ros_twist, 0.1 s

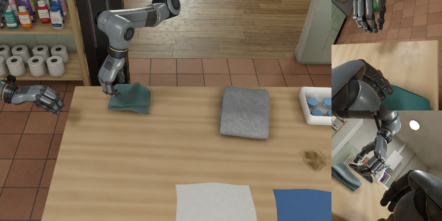R 626 -54 917, 9 65 -75, 10 75 66, 22, tips 16 28 124, 25 66 125, 6 66 125, -14 66 121. L 534 142 942, -25 26 -93, -65 67 36, 25, tips 16 -26 123, 25 -68 125, 6 -68 125, -14 -68 121. Camera 1507 310 1803, -70 0 -71, 0 100 0

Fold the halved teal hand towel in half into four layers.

right_twist: {linear: {x: 0.000, y: 0.000, z: 0.000}, angular: {x: 0.00, y: 0.00, z: 0.00}}
right_gripper: {position: 0.022}
right_thumb: {thumb_x: 0.000, thumb_y: 0.000, thumb_z: 0.000}
right_index: {index_x: 0.000, index_y: 0.000, index_z: 0.000}
right_middle: {middle_x: 0.000, middle_y: 0.000, middle_z: 0.000}
right_ring: {ring_x: 0.000, ring_y: 0.000, ring_z: 0.000}
left_twist: {linear: {x: 0.004, y: -0.023, z: 0.009}, angular: {x: 0.23, y: 0.17, z: -0.59}}
left_gripper: {position: 0.027}
left_thumb: {thumb_x: 0.000, thumb_y: 0.000, thumb_z: 0.000}
left_index: {index_x: 0.000, index_y: 0.000, index_z: 0.000}
left_middle: {middle_x: 0.000, middle_y: -0.009, middle_z: 0.000}
left_ring: {ring_x: 0.000, ring_y: 0.000, ring_z: 0.000}
